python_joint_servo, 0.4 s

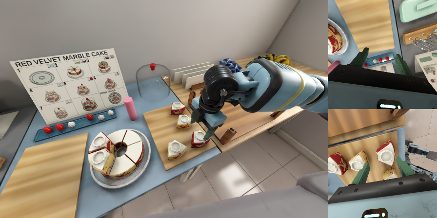R joints 120 47 -87 122 -89 92 -31, 429 -187 95, 0 0 -100, -96 -27 0, 75. L joints 120 79 -63 107 98 -115 -166, 419 459 227, 0 0 -100, 28 96 0, 75. Torso joints 357. Base. Camera 211 -12 459, 68 -10 -72, -15 -99 0
right.servo_j([2.098, 0.826, -1.515, 2.133, -1.545, 1.612, -0.536])
right.gripper.move(0.075)
left.servo_j([2.099, 1.372, -1.107, 1.867, 1.715, -2.005, -2.894])
left.gripper.move(0.075)
torso.move(0.357)
base.move(0.000, 0.000, 0.000)

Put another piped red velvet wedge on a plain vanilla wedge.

right.servo_j([2.095, 0.862, -1.511, 2.172, -1.545, 1.614, -0.427])
left.servo_j([2.098, 1.371, -1.108, 1.868, 1.713, -2.005, -2.892])
